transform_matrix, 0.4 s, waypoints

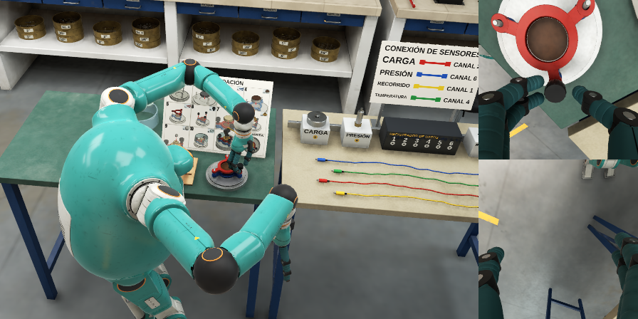R 297 -383 162, 0 0 -100, 0 100 0, 126, tips 0 -75 146, 12 74 147, -12 74 147. L 410 74 85, 0 0 -100, 92 38 0, 33, tips 0 26 145, 12 -24 147, -12 -24 147. Base. Camera -185 -1083 1260, 34 67 -66, 91 -42 4
right matrix: -1.000 -0.002 -0.004 0.297 -0.002 1.000 0.001 -0.383 0.004 0.001 -1.000 0.162; gripper: 0.126; thumb: 0.000 -0.075 0.146; index: 0.012 0.074 0.147; middle: -0.012 0.074 0.147
left matrix: -0.380 0.925 0.002 0.410 0.925 0.380 -0.004 0.074 -0.005 0.001 -1.000 0.085; gripper: 0.033; thumb: 0.000 0.026 0.145; index: 0.012 -0.024 0.147; middle: -0.012 -0.024 0.147
base: 0.000 0.000 0.000

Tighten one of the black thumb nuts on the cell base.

left matrix: -0.942 0.336 0.005 0.408 0.336 0.942 -0.001 0.075 -0.005 0.001 -1.000 0.085; middle: -0.012 -0.025 0.147
